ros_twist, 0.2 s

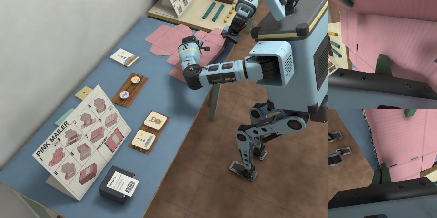R 415 -106 852, 26 0 -97, 97 0 26, 3. L 526 10 819, 0 -63 -78, -1 78 -63, 0. Base. Camera -161 1326 2041, 38 -52 -77, -81 -59 0

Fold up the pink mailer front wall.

right_twist: {linear: {x: 0.000, y: 0.000, z: 0.000}, angular: {x: 0.00, y: 0.00, z: 0.00}}
right_gripper: {position: 0.000}
left_twist: {linear: {x: -0.002, y: 0.002, z: 0.004}, angular: {x: 0.00, y: 0.00, z: -0.03}}
left_gripper: {position: 0.000}
cmd_vel: {linear: {x: 0.000, y: 0.000}, angular: {z: 0.00}}
